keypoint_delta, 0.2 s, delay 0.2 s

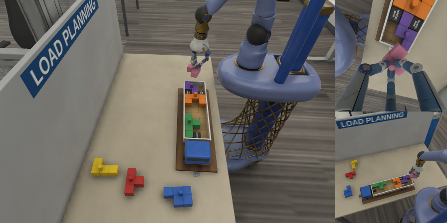R 157 636 946, -1 100 -1, -98 0 21, 10, tips 0 -11 146, 12 7 147, -11 6 146. Base. Camera 803, 1 72 69, 100 -1 0

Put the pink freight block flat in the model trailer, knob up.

R521518454493500507511500489t500515492i479488487m520489487 B500500500
